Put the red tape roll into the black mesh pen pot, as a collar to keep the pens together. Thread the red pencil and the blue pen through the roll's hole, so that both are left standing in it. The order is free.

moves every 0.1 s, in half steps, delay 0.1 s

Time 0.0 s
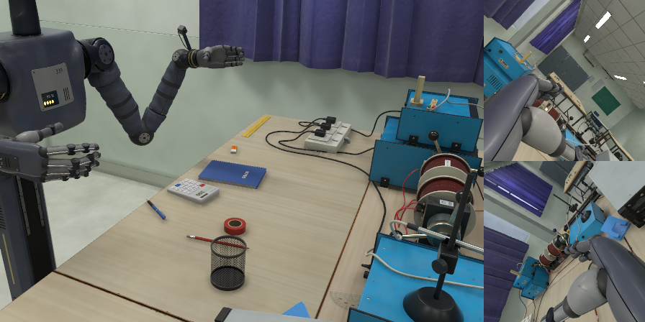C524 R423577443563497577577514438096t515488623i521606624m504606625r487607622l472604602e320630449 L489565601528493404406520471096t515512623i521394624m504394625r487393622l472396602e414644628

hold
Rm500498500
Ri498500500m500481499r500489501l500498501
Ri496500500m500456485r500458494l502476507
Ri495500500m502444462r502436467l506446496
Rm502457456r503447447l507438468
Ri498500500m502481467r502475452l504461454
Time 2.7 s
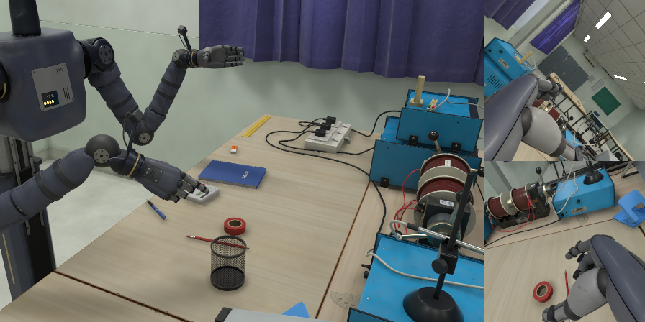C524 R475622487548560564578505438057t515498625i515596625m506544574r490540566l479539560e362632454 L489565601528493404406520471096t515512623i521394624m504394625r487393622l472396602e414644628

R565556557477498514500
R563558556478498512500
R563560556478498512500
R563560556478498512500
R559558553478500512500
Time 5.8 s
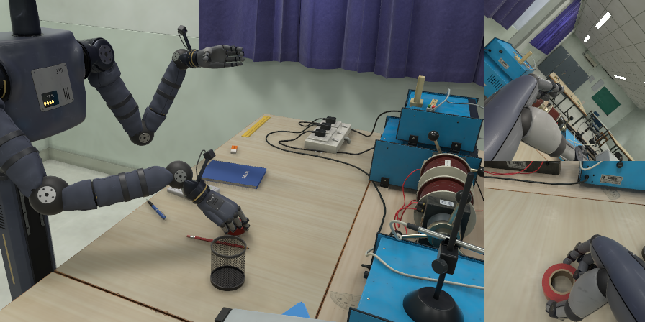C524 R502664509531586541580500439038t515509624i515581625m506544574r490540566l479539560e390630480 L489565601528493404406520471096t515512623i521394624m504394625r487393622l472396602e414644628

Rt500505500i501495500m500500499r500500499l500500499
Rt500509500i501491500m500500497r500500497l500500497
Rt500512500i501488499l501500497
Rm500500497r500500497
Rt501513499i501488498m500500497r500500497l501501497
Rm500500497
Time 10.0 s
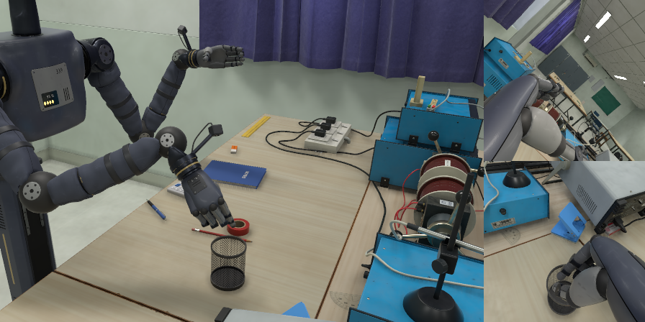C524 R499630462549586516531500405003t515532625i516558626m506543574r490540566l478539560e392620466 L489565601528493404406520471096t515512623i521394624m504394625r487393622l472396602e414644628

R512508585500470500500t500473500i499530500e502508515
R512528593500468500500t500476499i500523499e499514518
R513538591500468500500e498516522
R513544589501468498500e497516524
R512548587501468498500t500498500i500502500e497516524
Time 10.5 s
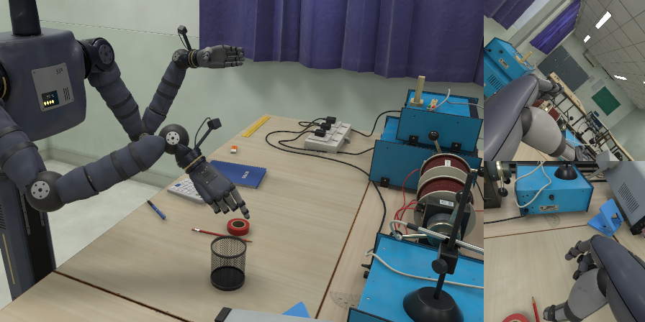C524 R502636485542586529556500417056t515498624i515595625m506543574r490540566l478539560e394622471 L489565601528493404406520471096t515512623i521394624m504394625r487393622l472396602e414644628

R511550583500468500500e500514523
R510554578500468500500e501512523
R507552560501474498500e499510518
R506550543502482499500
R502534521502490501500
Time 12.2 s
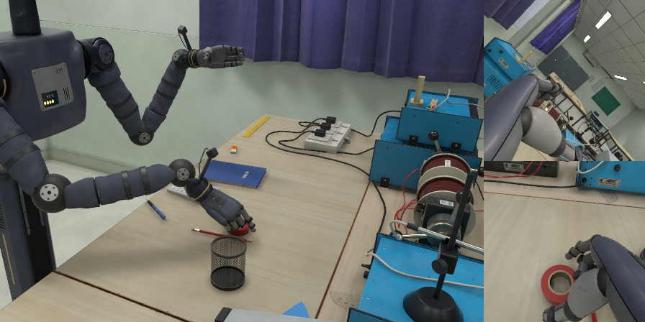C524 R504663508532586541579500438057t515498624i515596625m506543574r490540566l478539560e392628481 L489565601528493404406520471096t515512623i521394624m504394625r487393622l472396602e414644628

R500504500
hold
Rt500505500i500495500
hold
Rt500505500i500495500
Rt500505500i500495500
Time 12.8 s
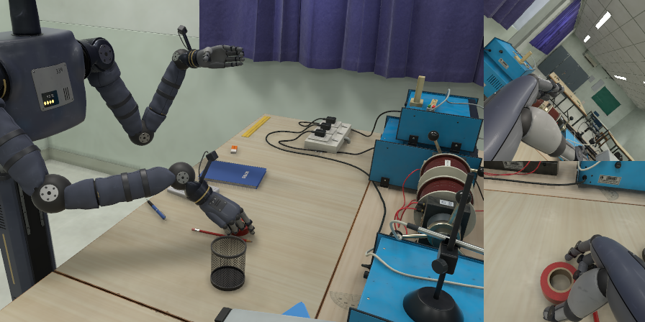C524 R504664508532586540579500438052t515501624i515592625m506543574r490540566l478539560e391629481 L489565601528493404406520471096t515512623i521394624m504394625r487393622l472396602e414644628

Rt500505500i500495500
Rt500505500i500495500
Rt500505500i500495500
Rt500504500i500495500
Rt500504500i500495500
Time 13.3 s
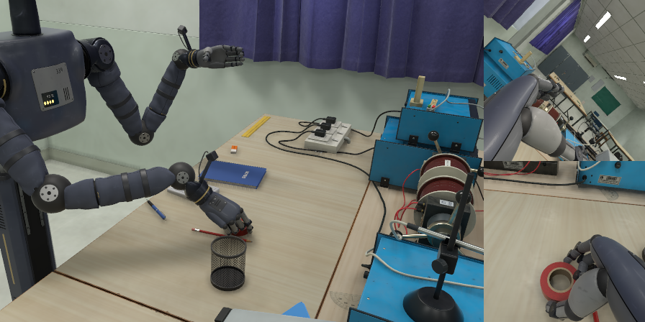C524 R504664508532586540579500438040t515508624i515585625m506543574r490540566l478539560e391629481 L489565601528493404406520471096t515512623i521394624m504394625r487393622l472396602e414644628

Rt500504500i500495500
Rt500501500i500499500
Rt500505500i500495500m500500499r500500499l501500499
Rt501509500i501491500m500500497r500500497l501500497
Rt501512499i501488499
Rm500500497r500500497
Rt501512499i501488499m500500497r500500497l501500498
Rt500512499m501500497l501500498
R501496498t500511499m501500497r500500497l500500498
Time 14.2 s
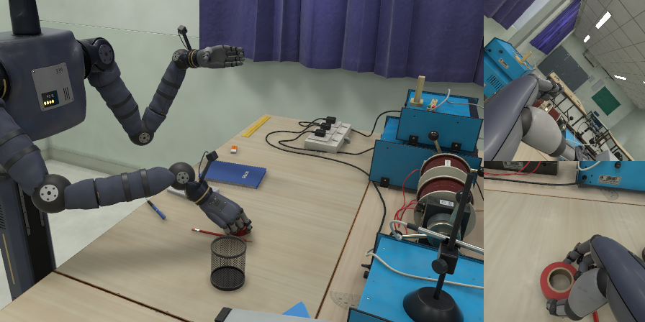C524 R504664508532586540579500438036t515511624i515581625m506543570r490540563l479539557e391629481 L489565601528493404406520471096t515512623i521394624m504394625r487393622l472396602e414644628

R499474489500506500500i500490499m500500497r500500497l500500498
R497450476500512500500t500510499m500500497l500500498
R494436457500520500500t501509499m500500497r500501497l500501498
R491432439500528500500i501491499l500501498e502488473
R489434424500530500500t501509500m500501498l500501498
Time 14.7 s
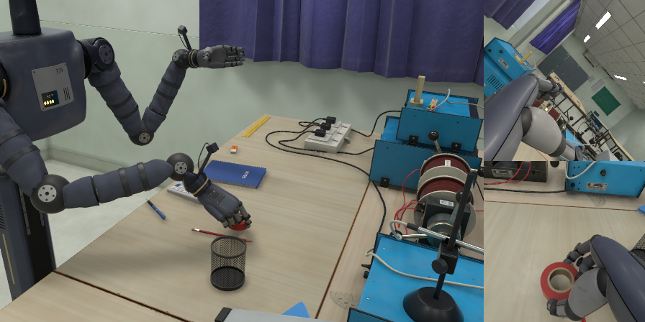C524 R504655502536586537573500431036t515511624i515581625m507543565r491540559l479540553e391628479 L489565601528493404406520471096t515512623i521394624m504394625r487393622l472396602e414644628

R489440417500532500500r499501499
R488446415500532500500
R488450413500532500500i500492500m500501499r499502499l500501499
R487456409499532502500
R487460409499532502500e506478473
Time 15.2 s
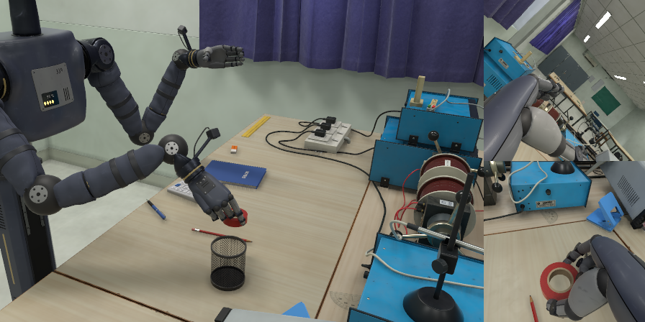C524 R501639479546585525549500413037t515510625i515581625m507544563r490541557l478541552e391625472 L489565601528493404406520471096t515512623i521394624m504394625r487393622l472396602e414644628

R491468412500530500500i501491499e504478474
R491480418500526500500
R491498437500520500500
R493512454498514499500
R497512476
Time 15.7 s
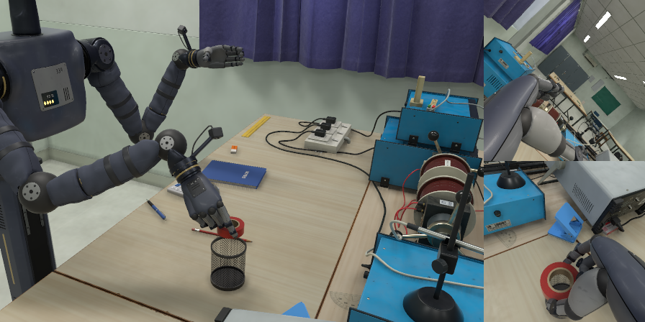C524 R498633455550585513524500403037t515511625i515581625m507545563r490542556l478542551e392620466 L489565601528493404406520471096t515512623i521394624m504394625r487393622l472396602e414644628

hold
hold
hold
hold
R499510502t500508499i501492499m500500501
R499518504i501493500l500500501
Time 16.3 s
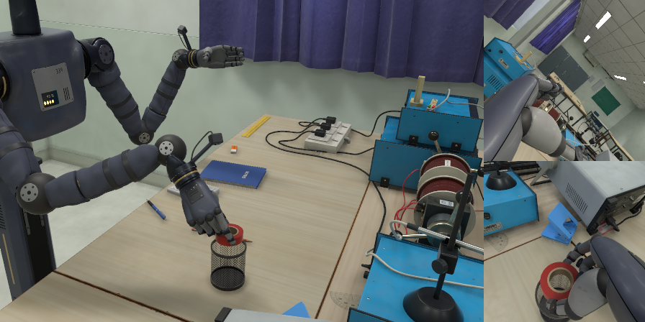C524 R498634454551585511523499403037t515511625i515581625m507545563r490542556l478542551e391621466 L489565601528493404406520471096t515512623i521394624m504394625r487393622l472396602e414644628

R498522506t500507500r500500501
R499520504m500499501
R499518502t500506500m500499501r500500501l501499501
R500514500m500499502r500500501
R500508500i500494499
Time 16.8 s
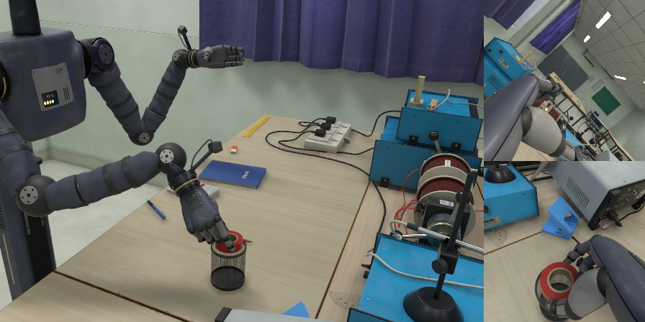C524 R498640454551585511523499403037t515510625i515581626m507544564r490542557l478541552e390623467 L489565601528493404406520471096t515512623i521394624m504394625r487393622l472396602e414644628

Rt500505500i500495500
Rt500502500i500499500m500500499
Rt500499500i500501500r500500499
Rt500498500i500502500
Rt500496500i500503500
Rt500495500i500504500
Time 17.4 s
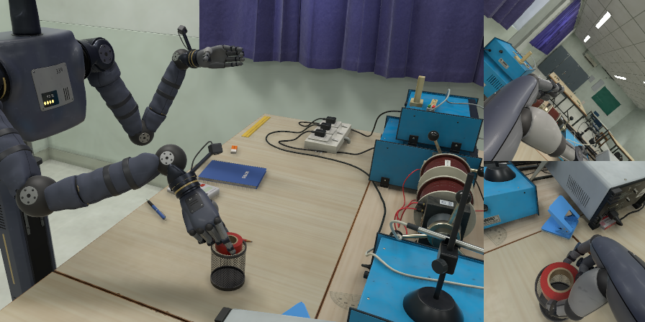C524 R498640454551585511523499403039t515509625i515583625m507544564r490542558l479541552e390623467 L489565601528493404406520471096t515512623i521394624m504394625r487393622l472396602e414644628

Rt500492500i500509500m500500504r500500503l500499502
Ri500508500m500500506r500499504l501498503
Rm500499507l500499505
Rm500500506
Rr500500502l500500503
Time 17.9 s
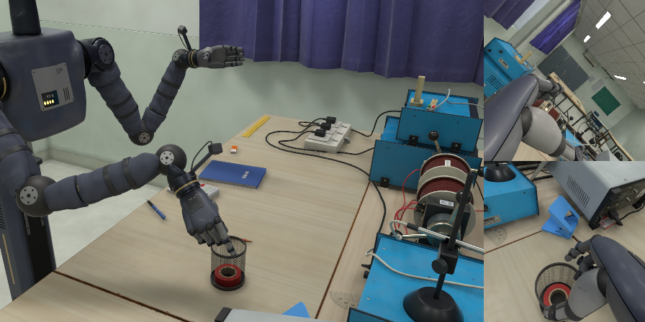C524 R498640454551585511523499403052t515501625i515593626m507543570r490541561l479539555e390623467 L489565601528493404406520471096t515512623i521394624m504394625r487393622l472396602e414644628

Rr500500502
Rm500500501r500500502l500500502
Rr500500502
R498496499r500500502l501500501
R493478502
R486460504r500499501
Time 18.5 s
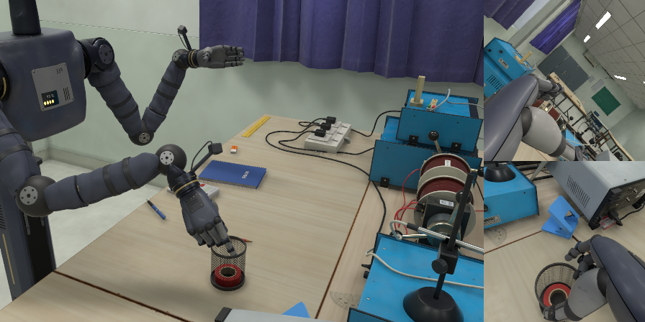C524 R498640454551585511523499403052t515500625i515593626m507543574r490541564l478539559e390623467 L489565601528493404406520471096t515512623i521394624m504394625r487393622l472396602e414644628

R479454506r500499501
R475460507e494496486
R482478505
hold
R500500500
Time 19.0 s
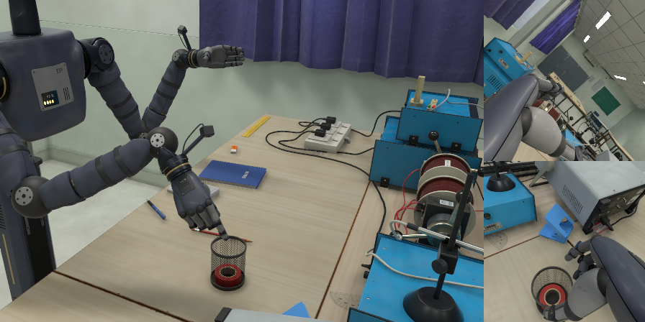C524 R493630456551585511523499403052t515500625i515593626m507543574r490540566l479539560e389622465 L489565601528493404406520471096t515512623i521394624m504394625r487393622l472396602e414644628

hold
hold
Rt500498500i500502500
Rt500495500i500506500
Rt500491499i500510499
Rt501490498i501510498
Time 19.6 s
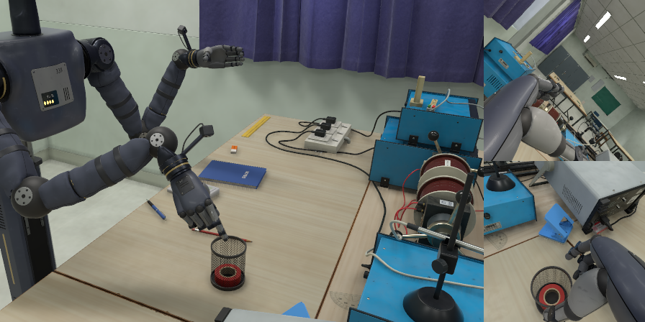C524 R493630456551585511523499403058t514497625i515597626m507543574r490540566l479539560e389622465 L489565601528493404406520471096t515512623i521394624m504394625r487393622l472396602e414644628

hold
Rt500495499
Rt500498500i500503499
hold
hold
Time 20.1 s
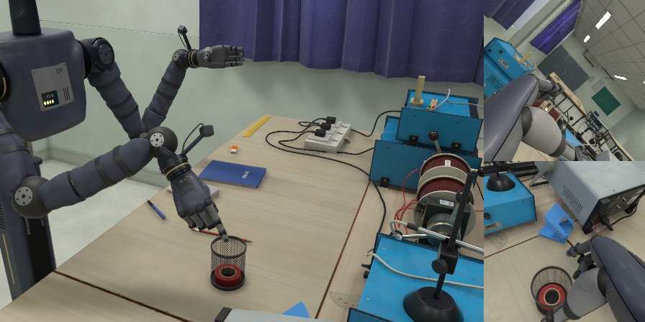C524 R493630456551585511523499403071t515487623i516603625m507543574r490540566l479539560e389622465 L489565601528493404406520471096t515512623i521394624m504394625r487393622l472396602e414644628

R492490514499492502500
R481480528499482502500
R473486536498472501500
R469498543498466499500
R468508545500464500500
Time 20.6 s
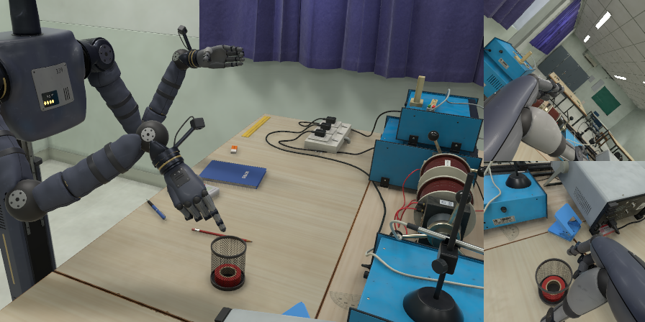C524 R488628462548586518538498407071t515488623i515605624m507543574r490540566l479539560e386624463 L489565601528493404406520471096t515512623i521394624m504394625r487393622l472396602e414644628

R470512545499462502500t500504501i500496501
R471512543498462501500t500511501i500488501
R470514545498464501500i500488501e467508478
R470516545499464502500t500512500i500490500
R471516543499462502500t500510495i500490490
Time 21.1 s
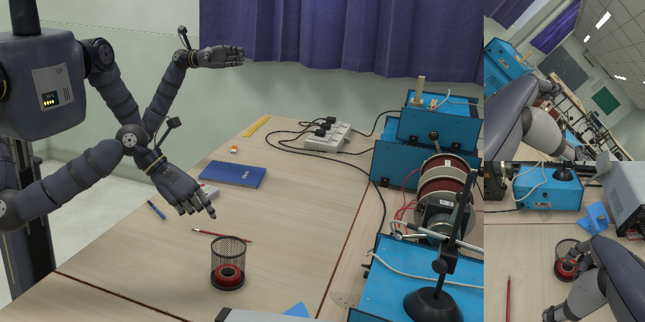C524 R480631476538587531567497426055t515498624i516593626m507543574r490540566l479539560e376628458 L489565601528493404406520471096t515512623i521394624m504394625r487393622l472396602e414644628

R471516543498462499500t500512488i500488485
R472518544498464499500t501512483i501489483
R472520544499464502500t501510486i501491490
R472520544499464502500t501512492i501490496
R471520543498462501500t500505499i500501500
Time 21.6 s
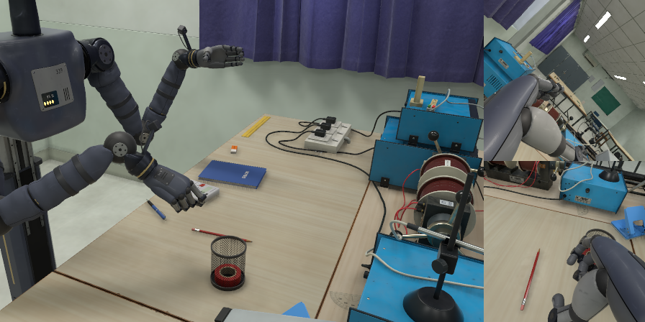C524 R471636488525588541588497453028t517516608i516576608m507543574r490540566l479539560e369629455 L489565601528493404406520471096t515512623i521394624m504394625r487393622l472396602e414644628

R470520545498462501500t500504499i500497499m500500498r500500498l500500498
R472520544500464500500t500502500i500496500m500500501r500500501l499500500
R472522544500464500500i500495499m500500501r500500501l500500501
R472522544498464501500t500502500i500497500l500500501
R472522544498464501500t500500499
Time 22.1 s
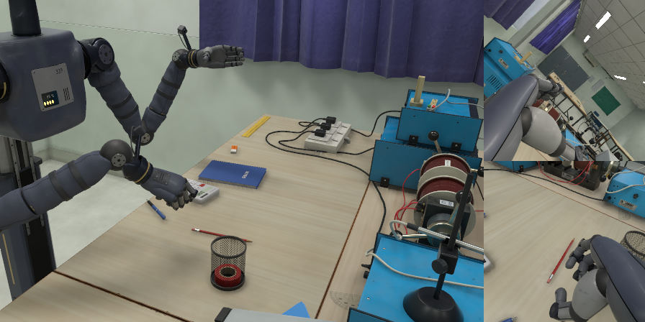C524 R463642501509589545599497487019t517523607i517569607m507543574r490540566l478539560e365629453 L489565601528493404406520471096t515512623i521394624m504394625r487393622l472396602e414644628

R474524545498464501500t500502499i500497499m500500498r500500498l500500498
R474524545499464502500t500499500i500499500m499500500r500500499l501500500
R473524542499462502500t500502500i500497499m500500498r500500498l500500499
R473526542498462499500i500501501m500500501r500500501l500500501
R474526545498464499500i500499500m500500499r500501500l500500499
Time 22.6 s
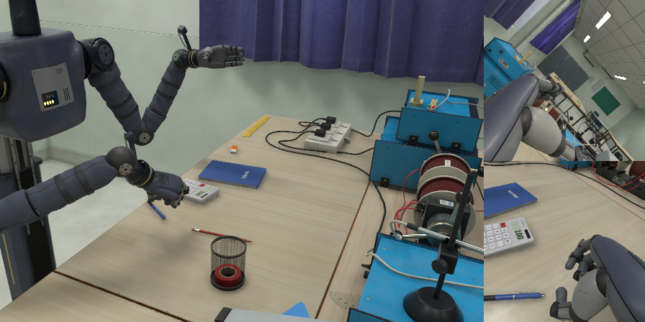C524 R455649513492590543598498522016t517524606i517567607m506543573r490540565l479539559e366629453 L489565601528493404406520471096t515512623i521394624m504394625r487393622l472396602e414644628

R474526545498464501500i500501500m500500501r500500501l500500501
R475528543498466501500i500501500
R477530537499468502500
R480532532499474502500
R484532527500482500500
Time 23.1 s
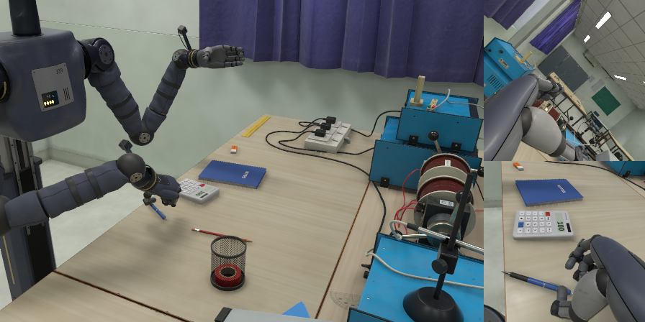C524 R447658525477590536584500554015t517525606i517568607m506543574r490540566l478539560e370630456 L489565601528493404406520471096t515512623i521394624m504394625r487393622l472396602e414644628

R489522516500492500500
hold
hold
hold
R506516493500498500500
R509532490500496500500t501502500i500498500
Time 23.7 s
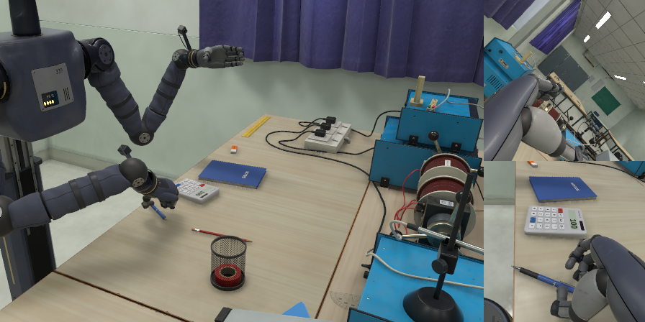C524 R446661527476590535582500557015t517525606i517568607m506543574r490540566l478539560e369631457 L489565601528493404406520471096t515512623i521394624m504394625r487393622l472396602e414644628

R504536493500496500500m500500499r500500499l501500499
R501532496i500498500m500500501r500500501l501500500
R501524498t500501500m500500499r500501500l500500499
R500514500m500500501r500500501l500500501
R500508500t500501500i500498500m500500499r500500499l500500499
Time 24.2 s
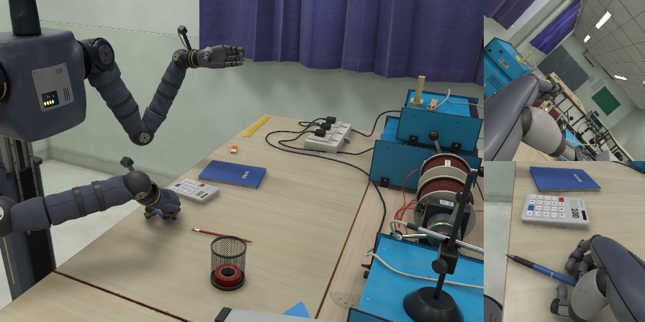C524 R447669525475590535581500559012t517527606i517567607m506543574r490540566l479539559e369633459 L489565601528493404406520471096t515512623i521394624m504394625r487393622l472396602e414644628

Rt500499500i500500501m500500501r499500500l500500501
Rt500500501i500500501
Ri500501500
Rt500503501i500496500
Rt500505500i500495500r501500500
R500500500i501495500l501500500
Ri501495500
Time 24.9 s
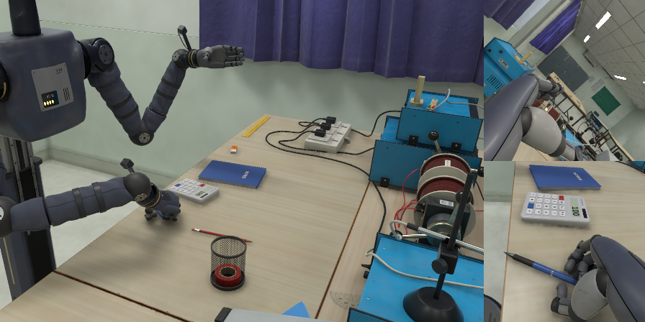C524 R447670525475591535581500559009t518529607i518563608m506543574r490540566l478539560e369633459 L489565601528493404406520471096t515512623i521394624m504394625r487393622l472396602e414644628

Rt500502500i501495500
Ri500495500
Rt500502500i500495500
Rt500499500i500499500
Rt500501498i500498498m500500499r500500499l500500499
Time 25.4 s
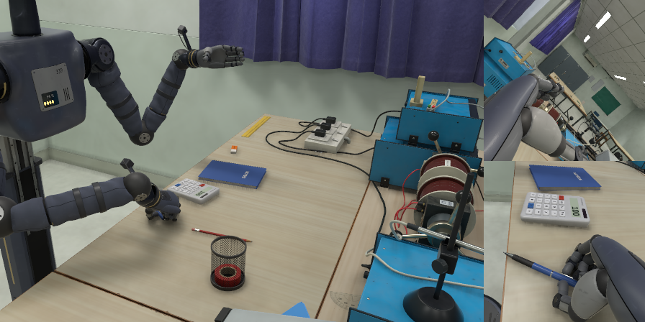C524 R447670525475591535581500559002t518533607i518557609m506543574r490540566l479539560e369633459 L489565601528493404406520471096t515512623i521394624m504394625r487393622l472396602e414644628

R500496500t500503497i501497497m500500497r500500497l500500497
R500492500
R500486500t500503499i500496499m500500497r500500497l501500497
R501478498t500502500i500497499m500500497r500500497l501500497
R510462486497498497500t500501500i500498499m500500497
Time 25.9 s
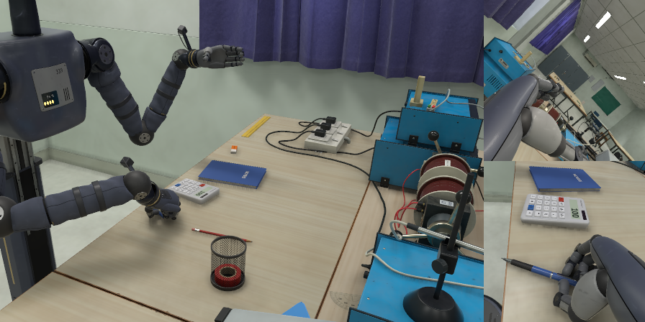C524 R447668525475591535581500559000t518535605i519556607m506543571r491540563l479539557e369632459 L489565601528493404406520471096t515512623i521394624m504394625r487393622l472396602e414644628

R521448473494496492500i500498499m500500497r499501498l500501498
R530444463490492485500m500501498
R533446458484490477500
R534448454481488473500
R535450452481486473500
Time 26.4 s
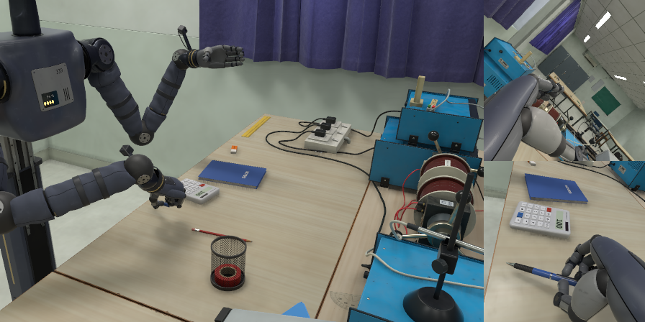C524 R453655517485595526578495563000t518535606i519555607m507544567r490541560l479540554e373626454 L489565601528493404406520471096t515512623i521394624m504394625r487393622l472396602e414644628

R537452451481486473500
R537454451481488473500
R537456451479488473500
R538456449479488473500
R538458449481488473500
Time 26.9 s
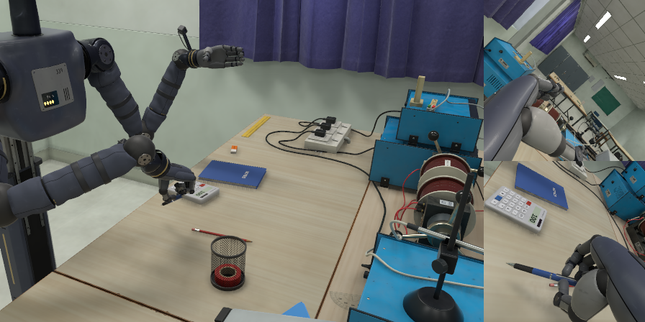C524 R464642503508599507567490573000t518535606i519555607m507544567r490541560l479540554e377618449 L489565601528493404406520471096t515512623i521394624m504394625r487393622l472396602e414644628

R538460449481488472500
R538460449481486472500
R538460449481486473500
R540462449481488473500
R541462447479488473500
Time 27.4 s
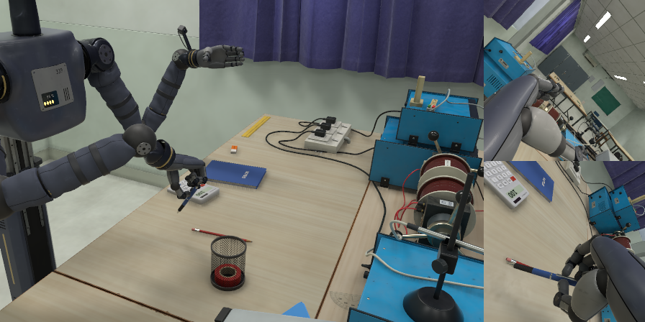C524 R476631488533594491554489583000t518535606i519555607m507544567r490541560l479540554e379611445 L489565601528493404406520471096t515512623i521394624m504394625r487393622l472396602e414644628

R539464445479488471500
R539466445481488472500
R539468445481488473500
R542468443481488473500
R544472444479488471500
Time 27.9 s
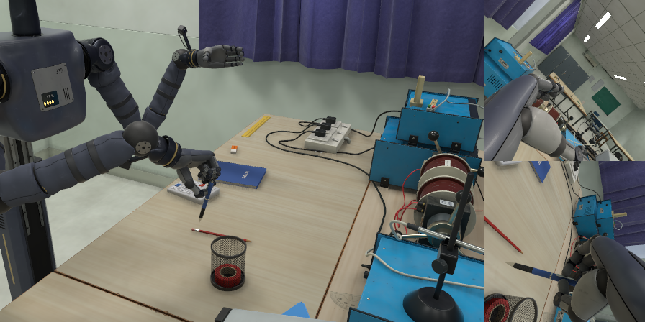C524 R488621473558579480542493591000t518535606i519555608m507544567r490541560l479540554e380607442 L489565601528493404406520471096t515512623i521394624m504394625r487393622l472396602e414644628

R544476444479486473500
R541480445480488475500
R538488449484490477500
R531504459489492482500
R522516469493496490500
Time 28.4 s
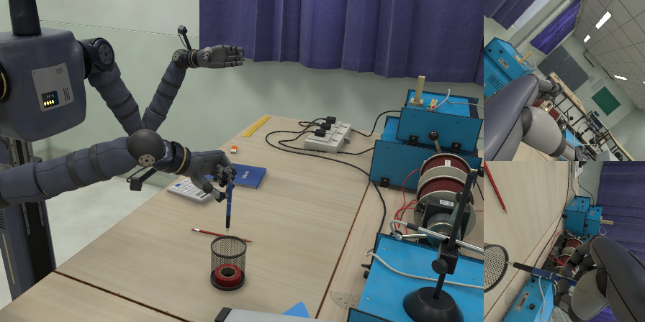C524 R500614457577559475530500595000t518535606i519555608m507544567r490541560l479540554e383604443 L489565601528493404406520471096t515512623i521394624m504394625r487393622l472396602e414644628

R511514483
hold
hold
hold
R500520506501500511500
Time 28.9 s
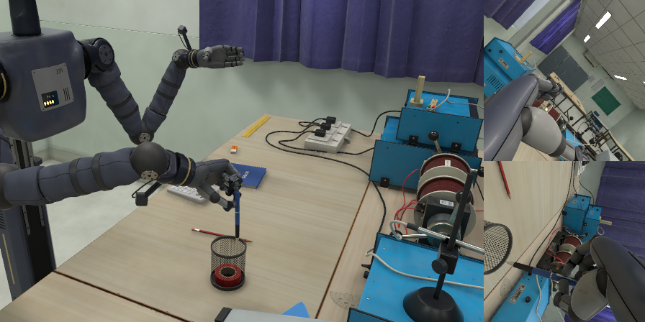C524 R504616453580554475528502596000t518535606i519555608m507544567r490541560l479540554e384605444 L489565601528493404406520471096t515512623i521394624m504394625r487393622l472396602e414644628

R501540511501498523500
R502554509503500526500
R500560506504500522500
R499566504502500513500e511506514
R500562500e501514511
